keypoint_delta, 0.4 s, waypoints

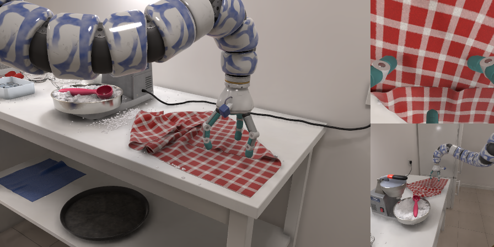R 129 357 790, 0 100 0, -60 0 80, 99, tips 0 -58 146, 50 29 147, -50 29 147. Camera 406, 1 36 93, 100 -3 0

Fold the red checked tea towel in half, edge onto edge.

R501508500502500497496500504t500500500i500500500m500500500
